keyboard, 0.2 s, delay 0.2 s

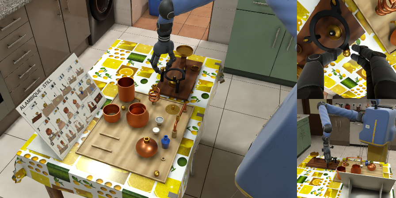R 81 936 1279, 0 100 0, -92 0 -38, 28, tips 0 -26 177, 15 24 178, -15 24 178. Base. Camera 1046, 0 67 74, 100 0 0

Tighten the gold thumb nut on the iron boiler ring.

> a1 q20
